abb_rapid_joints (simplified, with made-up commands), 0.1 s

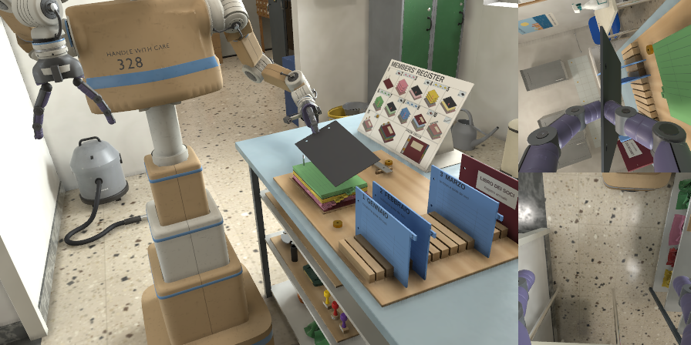R joints 126 7 -126 61 -84 45 44, 469 -216 394, 0 0 -100, 0 100 0, 126, tips 0 -74 146, 0 74 147. L joints -39 21 34 111 -34 15 14, 339 413 185, 95 -26 -17, -11 25 -96, 0, tips 0 5 144, 0 -7 146. Torso joints 653. Base. Camera 1414 -108 679, -85 26 -46, 34 94 -10
T_ROB_R: MoveAbsJ [126.2,7.2,-125.9,60.7,-83.8,45.4,44.3], v10, fine, tool0;
T_ROB_R: g_MoveTo 126.1;
T_ROB_R: Set_thumb [0.0,-74.4,146.1];
T_ROB_R: Set_index [0.0,73.6,146.7];
T_ROB_L: MoveAbsJ [-38.6,20.9,33.6,111.0,-33.9,14.6,13.8], v10, fine, tool0;
T_ROB_L: g_MoveTo 0.0;
T_ROB_L: Set_thumb [0.0,5.3,144.4];
T_ROB_L: Set_index [0.0,-6.7,145.5];
Set_torso [652.8];
Set_base [0.0,0.0,0.0];

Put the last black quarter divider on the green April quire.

T_ROB_L: MoveAbsJ [-39.1,18.6,32.6,101.1,-34.5,28.5,12.8], v400, fine, tool0;
T_ROB_L: Set_thumb [0.0,-21.2,126.7];
T_ROB_L: Set_index [0.0,32.7,115.4];
Set_base [-0.2,0.0,0.0];
